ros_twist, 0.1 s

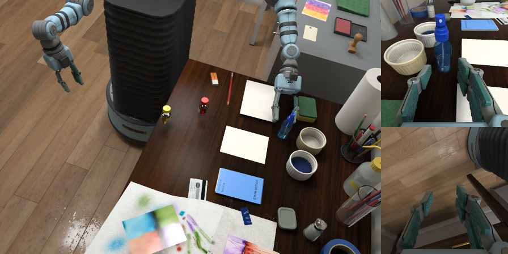R 504 -126 718, 0 26 -97, -91 39 10, 44. L 421 654 799, 85 20 -49, 20 -98 -5, 50. Camera 1280 483 1712, -60 -11 -79, -31 95 11

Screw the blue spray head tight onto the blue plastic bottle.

right_twist: {linear: {x: 0.000, y: 0.000, z: 0.000}, angular: {x: 0.00, y: 0.00, z: 0.00}}
right_gripper: {position: 0.044}
left_twist: {linear: {x: -0.010, y: 0.019, z: 0.029}, angular: {x: -0.10, y: -0.29, z: -0.31}}
left_gripper: {position: 0.050}
